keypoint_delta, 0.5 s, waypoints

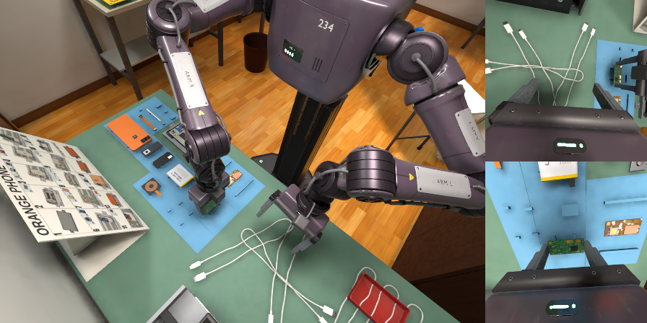R -56 688 309, 0 100 0, 68 0 73, 69. L 123 594 195, -38 91 -18, -70 -15 70, 110. Base. Camera 719, 5 83 55, 100 -6 0

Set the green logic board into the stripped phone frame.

R463476643506500507494500494 L500500500 B500500500
